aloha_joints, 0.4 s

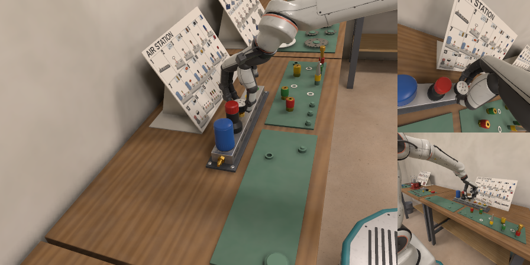R joints -5 5 99 -43 57 35, 663 -7 79, 0 1 -100, 85 -53 -1, 42, tips 21 35 176, 34 98 178, 8 98 177, -15 60 80, -31 59 72. Torso joints 249. Base. Camera 396 801 598, 38 -72 -58, -92 -37 -13
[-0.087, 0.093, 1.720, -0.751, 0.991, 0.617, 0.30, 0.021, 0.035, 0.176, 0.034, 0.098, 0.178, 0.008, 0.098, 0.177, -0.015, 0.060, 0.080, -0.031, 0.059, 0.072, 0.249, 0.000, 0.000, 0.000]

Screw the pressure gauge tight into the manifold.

[-0.184, 0.223, 1.560, -1.053, 1.407, 1.010, 0.21, 0.021, 0.037, 0.176, 0.034, 0.098, 0.177, 0.008, 0.097, 0.177, -0.015, 0.061, 0.080, -0.031, 0.059, 0.072, 0.249, 0.000, 0.000, 0.000]
